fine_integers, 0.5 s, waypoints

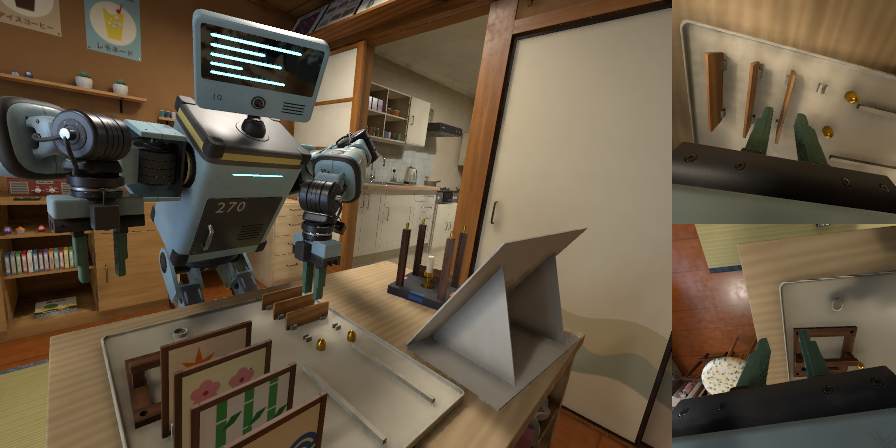R 379 -424 158, 0 0 -100, -2 100 0, 36. L 513 -79 81, -1 0 -100, 99 -11 -1, 28. Base. Camera 957 -531 360, -64 74 -19, 74 67 9
37882,-42387,15777,328,-31367,-18,3615,51272,-7876,8083,-23408,-20901,93,2785,0,0,0

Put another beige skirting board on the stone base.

37868,-42382,15801,326,-31370,-24,3615,51620,-7768,4526,-23445,-20890,99,2785,0,-3,0
